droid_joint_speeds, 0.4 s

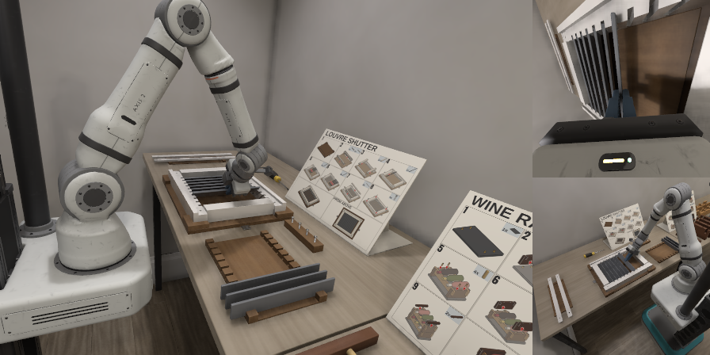R joints -10 24 129 71 48 -53, 444 226 57, -3 70 -71, 3 -71 -71, 5. Torso joints 429. Base. Camera 126 -706 445, 41 85 -32, 91 -41 9

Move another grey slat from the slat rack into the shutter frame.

[-0.03, 0.04, 0.00, 0.06, -0.03, -0.05, 1.00, 0.000, 0.000, 0.000, 0.000]
